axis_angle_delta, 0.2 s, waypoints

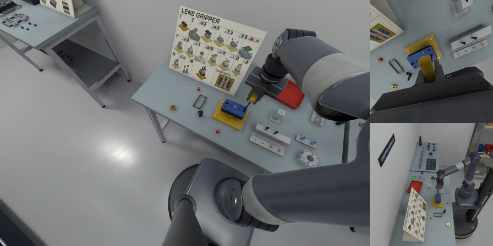R 406 115 165, 1 0 -100, -15 -99 0, 17. Base. Head 30 64. Camera -6 185 611, 38 22 -90, 50 -87 0

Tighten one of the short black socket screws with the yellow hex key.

position: 0.0 0.0 0.1; rotation: 0.00 0.00 -1.00 28.0; gripper: 0.0
base: 0.0 0.0 0.0
head: -0.1 -0.1
